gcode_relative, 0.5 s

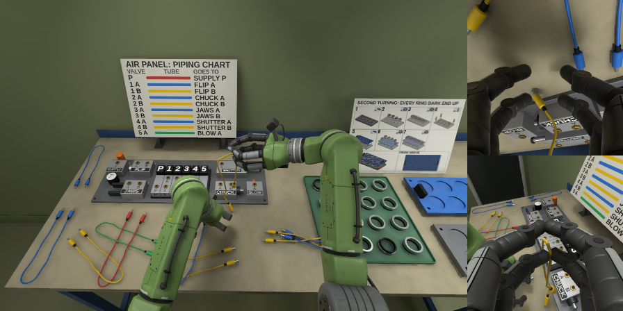R 546 -4 305, 32 88 -34, 94 -34 0, 0, tips 19 -6 147, 18 7 147, -18 11 149, -18 -2 144. L 486 58 58, 29 -17 -94, 49 87 0, 30, tips 18 23 147, 18 -23 146, -18 -23 146, -18 23 146. Base. Head 0 46. Camera 114 0 736, 70 0 -72, 0 -100 0

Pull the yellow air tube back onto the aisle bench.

T2 G91 G1 X0.0 Y0.0 Z0.0 A0.0 B0.0 C0.0 S29.9
